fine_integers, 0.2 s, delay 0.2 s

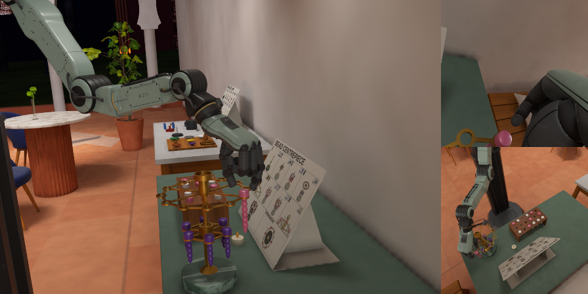R 614 -494 280, 2 -2 -100, 70 -72 3, 21, tips 19 28 148, 20 85 150, 8 51 89, -13 48 80. Camera 400 -1418 594, 17 96 -23, 98 -19 -5
61408,-49368,27959,28890,11697,116,2067,1909,2825,14823,1965,8463,14965,837,5140,8852,-1337,4826,7974

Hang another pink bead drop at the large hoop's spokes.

59893,-44181,31197,28893,11705,113,2077,1928,2836,14826,1913,8442,14959,835,5213,8923,-1336,4825,7984
